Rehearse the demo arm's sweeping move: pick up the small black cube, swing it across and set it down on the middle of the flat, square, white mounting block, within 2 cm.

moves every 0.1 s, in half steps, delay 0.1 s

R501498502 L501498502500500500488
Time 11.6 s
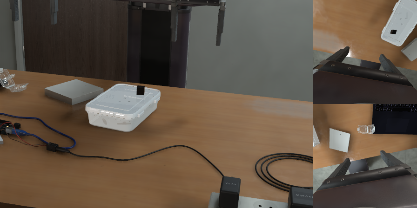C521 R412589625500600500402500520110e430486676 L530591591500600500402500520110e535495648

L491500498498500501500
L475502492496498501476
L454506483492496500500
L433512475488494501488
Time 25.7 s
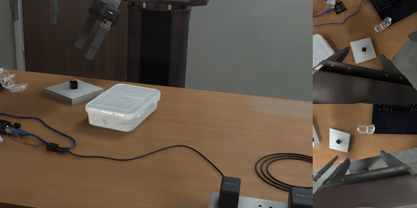C521 R412589625500600500402500520110e431486676 L450605603457589483463500593110e506501654

hold
hold
hold
hold
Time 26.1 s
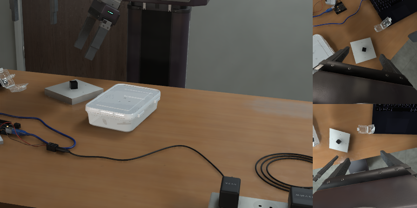C521 R412589625500600500402500520110e431486676 L450605603457589483463500593110e506501654

done
